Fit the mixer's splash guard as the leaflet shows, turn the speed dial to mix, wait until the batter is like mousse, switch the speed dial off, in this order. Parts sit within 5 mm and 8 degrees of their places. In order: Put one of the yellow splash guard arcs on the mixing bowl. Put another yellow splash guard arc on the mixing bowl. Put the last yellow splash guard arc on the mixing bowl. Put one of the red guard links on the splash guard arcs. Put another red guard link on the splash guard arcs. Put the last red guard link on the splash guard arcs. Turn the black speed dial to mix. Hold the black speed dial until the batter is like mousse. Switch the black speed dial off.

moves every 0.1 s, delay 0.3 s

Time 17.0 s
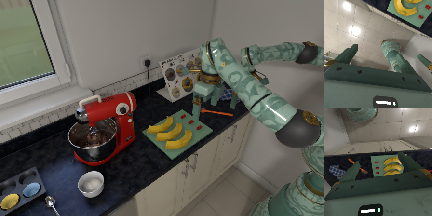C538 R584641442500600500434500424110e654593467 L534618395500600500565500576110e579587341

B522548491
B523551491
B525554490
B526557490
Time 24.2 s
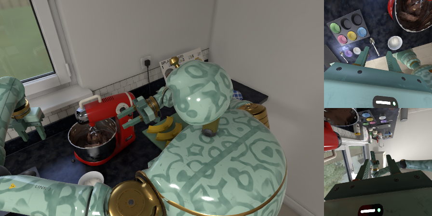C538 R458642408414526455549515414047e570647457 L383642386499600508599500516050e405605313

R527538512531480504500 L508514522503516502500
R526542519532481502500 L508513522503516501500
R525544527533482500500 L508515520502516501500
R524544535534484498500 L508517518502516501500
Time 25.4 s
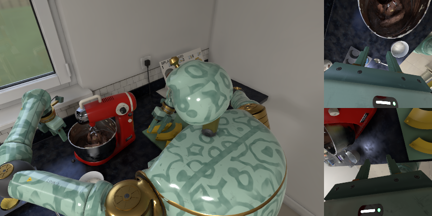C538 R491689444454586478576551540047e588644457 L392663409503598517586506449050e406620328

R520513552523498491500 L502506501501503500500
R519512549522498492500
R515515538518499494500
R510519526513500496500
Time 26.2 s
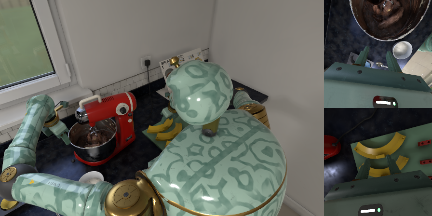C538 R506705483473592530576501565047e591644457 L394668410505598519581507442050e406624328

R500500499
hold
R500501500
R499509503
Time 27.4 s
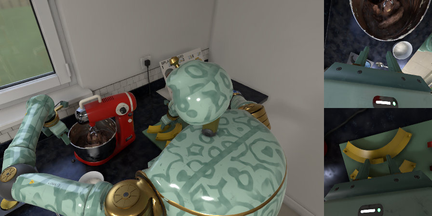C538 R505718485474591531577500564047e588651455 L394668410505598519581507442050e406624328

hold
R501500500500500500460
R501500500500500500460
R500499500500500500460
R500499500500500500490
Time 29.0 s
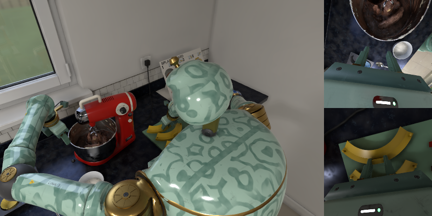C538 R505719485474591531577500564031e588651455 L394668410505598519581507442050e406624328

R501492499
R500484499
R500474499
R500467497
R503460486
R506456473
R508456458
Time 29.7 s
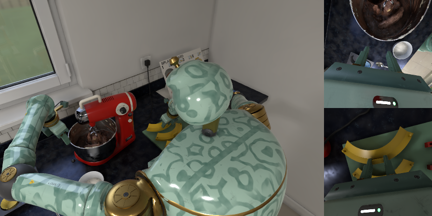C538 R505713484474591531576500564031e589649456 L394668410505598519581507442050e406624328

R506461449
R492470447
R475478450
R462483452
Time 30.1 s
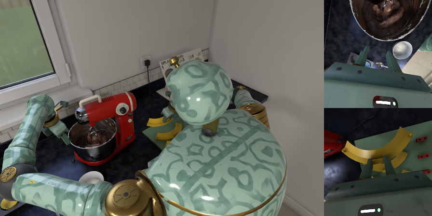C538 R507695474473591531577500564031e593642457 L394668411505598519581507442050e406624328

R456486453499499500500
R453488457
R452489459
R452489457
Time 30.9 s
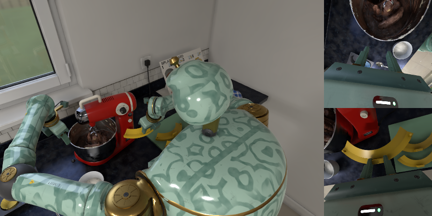C538 R479681435474592530576500565031e553637457 L394668411505598519581507442050e406624328

R457489457
R458491465500498501500e461497465
R461494476500497501500
R468499489500496501500
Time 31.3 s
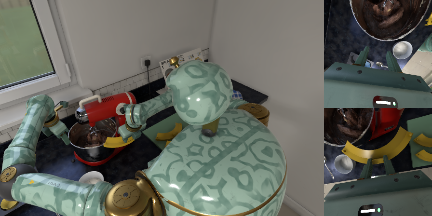C538 R462677419474592531576500565031e529631446 L394668410505598519581507442050e406624328

R477503500500496501500
R488504503
hold
hold
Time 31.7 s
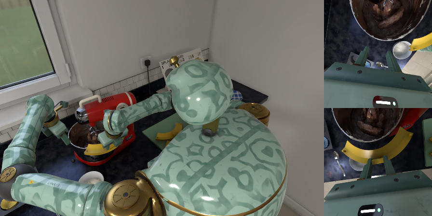C538 R444674406473592530574500567031e515630433 L394668410505598519581507442050e406624328

R501499501
hold
hold
hold
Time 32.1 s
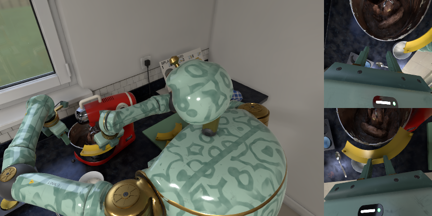C538 R440675406472591529572500569031e514632431 L394668410505598519581507442050e406624328

R501499501
hold
hold
hold
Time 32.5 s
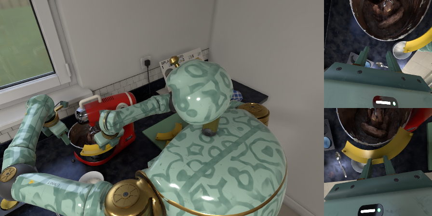C538 R440675407472591529572500569031e514632431 L394668410505598519581507442050e406624328

R497500505500499500500
R494500510
R491500517
R489500520500500500500
R490502519
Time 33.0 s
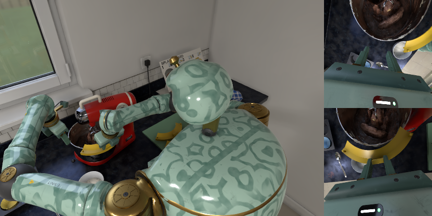C538 R439675408472591529572500569031e514632432 L394668410505598519581507442050e406624328

R491504514
R494504510
R496502506
R499500504
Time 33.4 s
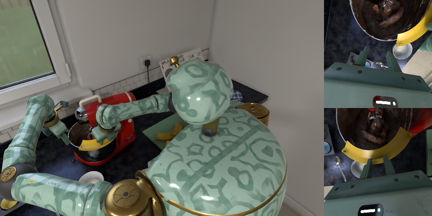C538 R435676415472592528572500570031e514633432 L394668411505598519581507442050e406624328

hold
hold
hold
hold
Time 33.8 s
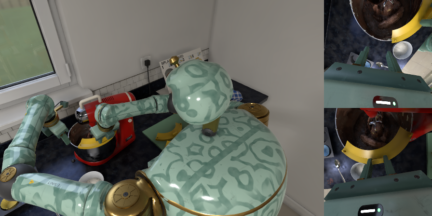C538 R433677418472592529572500570031e514634431 L394668410505598519581507442050e406624328

hold
R500499498
hold
hold
R501500500
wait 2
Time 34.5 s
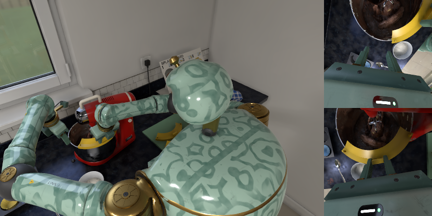C538 R433677418472592529572500570031e514633431 L394668410505598519581507442050e406624328

R501501500
R501503501
R500505502
R500505501
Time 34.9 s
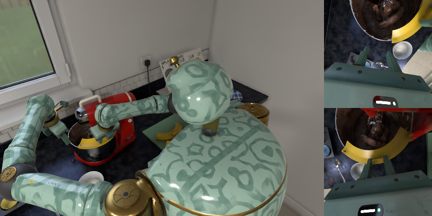C538 R433677418472592529572500570031e514634431 L394668410505598519581507442050e406624328

R501504500
R501503499
R501502499
hold
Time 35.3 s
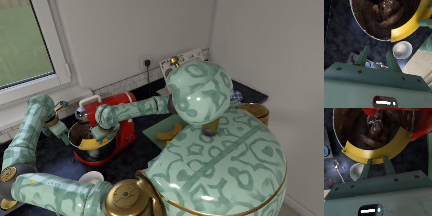C538 R433679419472592529572500570031e515635431 L394668411505598519581507442050e406624328

R500500499
hold
hold
hold
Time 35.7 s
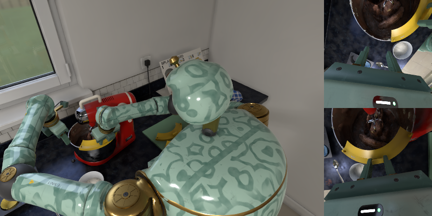C538 R433680419472592529572500570031e515635431 L394668410505598519581507442050e406624328

R501500500500500500514
R501500500500500500513
hold
hold
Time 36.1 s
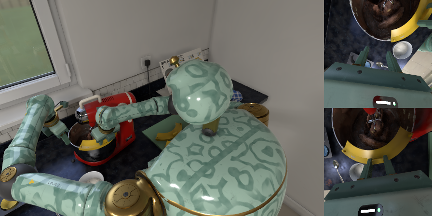C538 R433680419472591529572500569031e515635431 L394668410505598519581507442050e406624328

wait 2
R503492497500500500503
R508484494
R518480491
R529482491
R544494505
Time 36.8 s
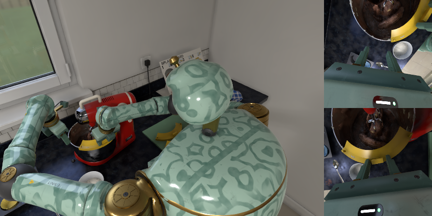C538 R434679418472591529572500570047e515635431 L394668410505598519581507442050e406624328

R555509522500501499500 L502500500500499501500
R557518537499502499500e552516538 L507500501499494500500
R552522544499502499500 L514500500499488499500
R550524546500502499500 L522500500499480498500
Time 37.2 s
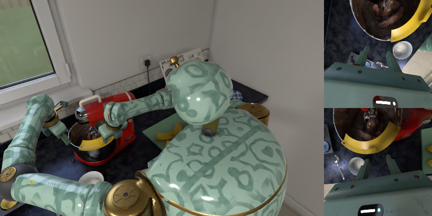C538 R445673416471591529572501570047e521632439 L393668410505598519581507442050e406624328

R550525545 L529502499499474497500
R551524543500502499500 L533503499500471497500
R553524542 L534504499500470497500
R553523541500502500500 L533505501499470497500
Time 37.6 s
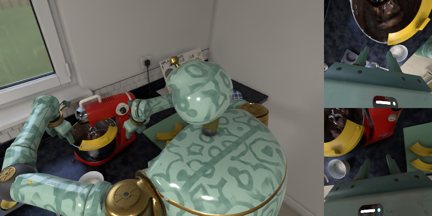C538 R467682433472591529573501568047e544639453 L398669411502598518590506456050e406623327

R553523539500502500500 L531505503499471498500
R555521535 L529504506500471498500
R557519531500502500500 L528504509500471498500
R551519525 L527503512500470499500
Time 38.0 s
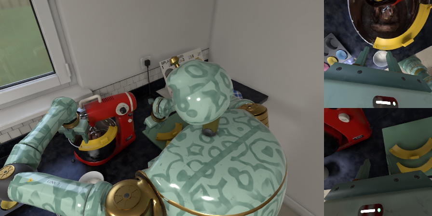C538 R488692451473591530575501566047e571644458 L411670411498598518600502498050e406621327

R541520520 L526503514500471499500
R526521512 L522502513500474499500
R514520506 L518502510501478499500
R505513501 L514501507501484500500
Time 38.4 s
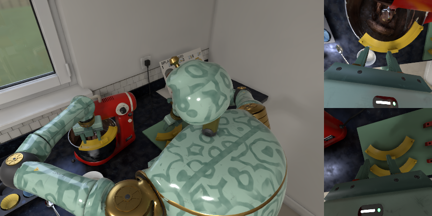C538 R511700464473591530576501565047e597643456 L423672414492598516592501540050e408617335

R502504500501501500500 L510502504500489500500
L505506502
L501513500500498499500
L499515498
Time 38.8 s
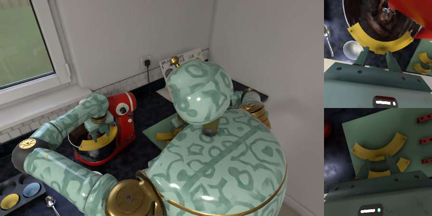C538 R518708468473591530576501565047e603643453 L430673418488598513575500567050e412614343

L499513498
L501508499
L501505500
hold
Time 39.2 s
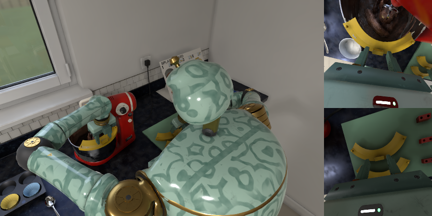C538 R518708468473591531577501564047e604643453 L431678419488599512571500571050e412616345

hold
hold
R500500499
L501499499
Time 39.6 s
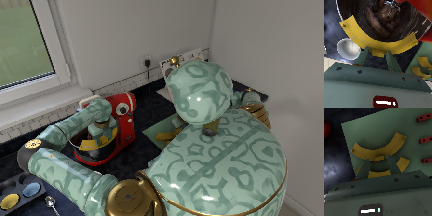C538 R518708468473591531577501564047e603643453 L431680419488599512571500570050e412618345

hold
R499500499
hold
R500500500
hold
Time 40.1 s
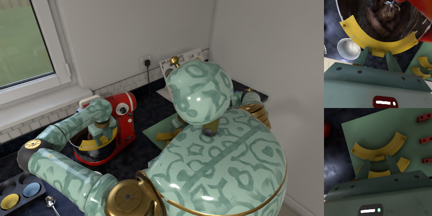C538 R518708468473591531577501564047e603643453 L432680419488599513571500570050e412618345

R501501500
R500508502
R500516504500499499500
R499519503
R499518501
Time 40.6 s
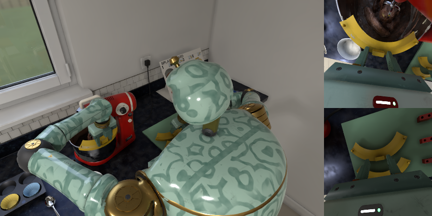C538 R518709468473591531577501564047e603644453 L432680419488599513571500570050e412618345

R500513501
R501508500
hold
R501501499
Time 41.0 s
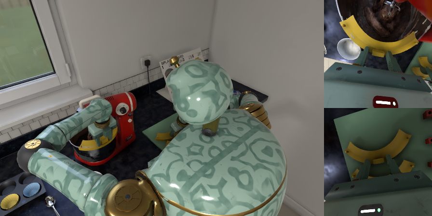C538 R518717469474592531576500565047e602647453 L432680419488599513571500570050e412618345

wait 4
R500499500
hold
hold
hold
R500499500500500500460 L500499499500500500485
R500499500500500500460
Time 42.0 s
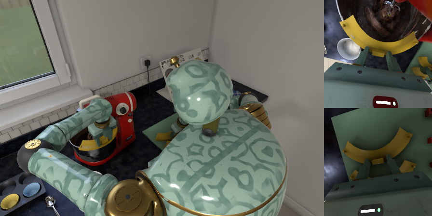C538 R518718469474591531576500565047e602648452 L432680419488599513571500570050e412618345

R500499500500500500461
hold
hold
hold
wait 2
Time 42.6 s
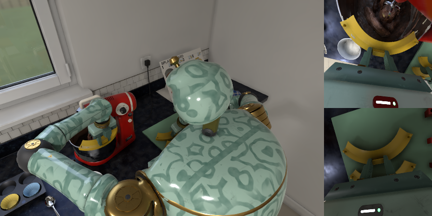C538 R518718469474592531576500565031e602648452 L432680418488599512571500570035e412618344

R501496499 L500500499500501500500
R501491499 L500499499
R500487500 L499499498500503500500
R499484500 L497499497500504500500
R499480500 L496499496500506500500
R499478499 L495499495500507500500
R495477495 L493499494500508500500
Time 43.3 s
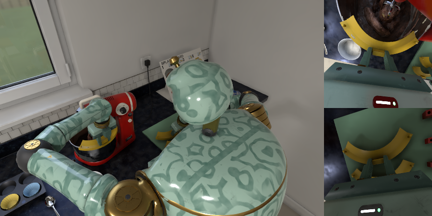C538 R518715469474592531576500565031e602646453 L431680418489599513573500569035e412618344

R489475492500499500500 L492499494500510500500
R482475488500498500500 L491499493500512500500
R478476485500498500500 L489500493500513500500
R474479481500498500500 L487500493500514500500
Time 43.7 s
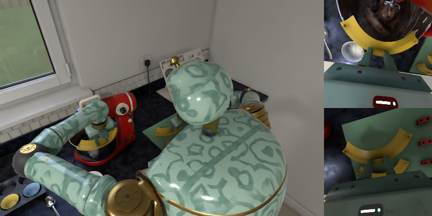C538 R517706469474591531576500565031e602643454 L429680416490599514579500561035e411619341

R471483478500498500500 L485499493500516500500
R471485474500497500500 L483499493500517500500
R471486473500497500500 L482499493500519500500
R472486473500497500500 L481500494500520501500
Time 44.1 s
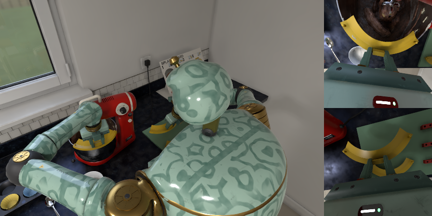C538 R508697463473591530575500567031e594642457 L425680414493599515589500545035e408620336

R472486472500497500500 L479500496500522502500
R472486472499497500500 L478501498500524502500
R471487473499497500500 L476500500500525503500
R470487474500497500500 L475500502501526503500
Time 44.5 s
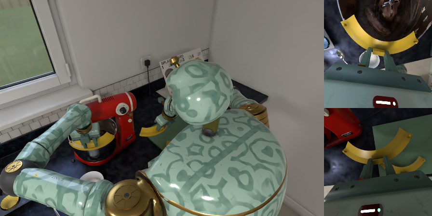C538 R498691453472591529572500569031e580643459 L419680412497599517597499523035e407623330

R469487474500497501500 L475500504501527503500
R469487473500497501500 L476499506501527503500
R471487472500497500500 L477499509501526503500
R472488472500497500500e462494489 L480499511501525503500
